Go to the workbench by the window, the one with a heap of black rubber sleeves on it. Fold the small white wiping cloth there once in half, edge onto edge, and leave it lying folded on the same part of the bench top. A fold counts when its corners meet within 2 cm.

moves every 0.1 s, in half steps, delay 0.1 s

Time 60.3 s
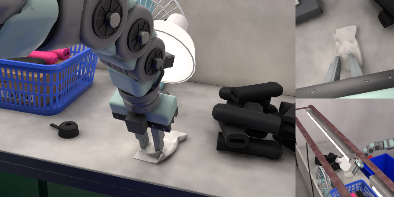C523 R508587389518588545592500462022e465509312

hold
hold
R500506500500500500497
hold
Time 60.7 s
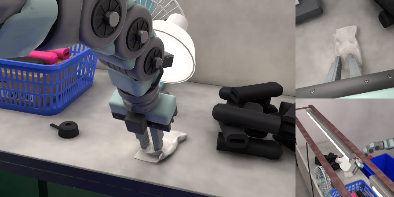C523 R508587389518588544593500462017e464509312

hold
R499504498
R499504498500500500497
hold
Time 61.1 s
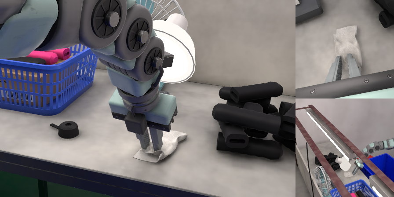C523 R508587390518588545593500462015e464509312

R501506497500500500497
hold
R501504497
hold
R501504497497500499497
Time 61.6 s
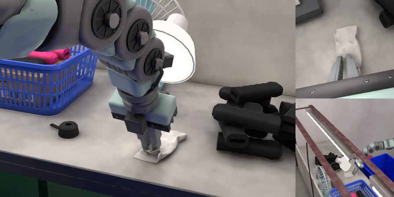C523 R508587390518588545593500462012e464509312

R501506497497500499508
R501506497500500500497
hold
R501504497500500500497
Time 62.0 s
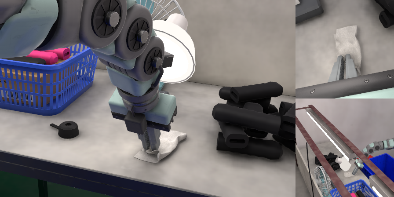C523 R508587389518588545593500462010e464509312

hold
R501506497
hold
R501506497497500499497
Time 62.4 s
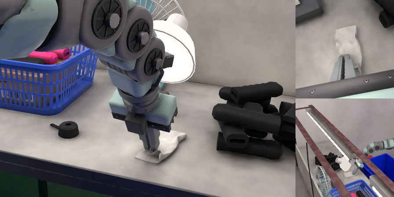C523 R508587390518588545593500462004e464509312

hold
R501504497500500500500
R501504497500500500508
R501506497
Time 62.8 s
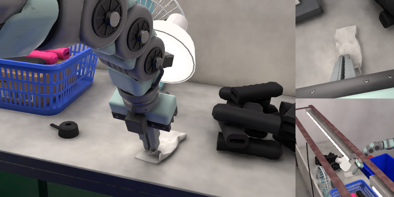C523 R508587390518588545593500462004e465509312

hold
hold
R501504497500500500508
hold
R499506498
